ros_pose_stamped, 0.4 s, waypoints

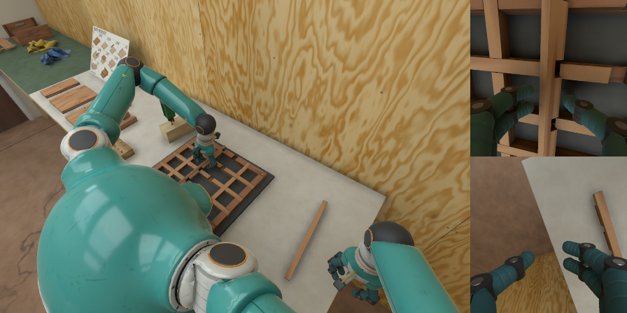R 267 -422 144, 0 0 -100, 28 96 0, 34, tips 0 -26 145, 12 25 146, -12 25 147. L 378 207 44, 0 20 -98, 0 -98 -20, 36, tips 0 27 145, 12 -26 146, -12 -26 146. Base. Camera -32 -346 794, 50 46 -73, 65 -76 -3
right_pose: {position: {x: 0.2672, y: -0.4223, z: 0.1442}, orientation: {x: 0.144, y: 0.990, z: -0.001, w: 0.000}}
right_gripper: {position: 0.0338}
right_thumb: {thumb_x: 0.0000, thumb_y: -0.0259, thumb_z: 0.1453}
right_index: {index_x: 0.0115, index_y: 0.0247, index_z: 0.1463}
right_middle: {middle_x: -0.0115, middle_y: 0.0253, middle_z: 0.1468}
left_pose: {position: {x: 0.3776, y: 0.2073, z: 0.0439}, orientation: {x: -0.995, y: 0.000, z: -0.001, w: 0.100}}
left_gripper: {position: 0.0356}
left_thumb: {thumb_x: 0.0000, thumb_y: 0.0268, thumb_z: 0.1450}
left_index: {index_x: 0.0115, index_y: -0.0259, index_z: 0.1465}
left_middle: {middle_x: -0.0115, middle_y: -0.0259, middle_z: 0.1463}
base: {forward: 0.0000, left: 0.0000, turn_left: 0.000}

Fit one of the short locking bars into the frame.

right_pose: {position: {x: 0.2671, y: -0.4222, z: 0.1446}, orientation: {x: 0.143, y: 0.990, z: -0.002, w: 0.000}}
right_gripper: {position: 0.0337}
right_thumb: {thumb_x: 0.0000, thumb_y: -0.0255, thumb_z: 0.1451}
right_index: {index_x: 0.0115, index_y: 0.0250, index_z: 0.1463}
right_middle: {middle_x: -0.0115, middle_y: 0.0257, middle_z: 0.1461}
left_pose: {position: {x: 0.3780, y: 0.2105, z: 0.0436}, orientation: {x: -0.998, y: 0.000, z: 0.002, w: -0.057}}
left_gripper: {position: 0.0345}
left_thumb: {thumb_x: 0.0000, thumb_y: 0.0254, thumb_z: 0.1449}
left_index: {index_x: 0.0115, index_y: -0.0245, index_z: 0.1465}
left_middle: {middle_x: -0.0115, middle_y: -0.0255, middle_z: 0.1462}
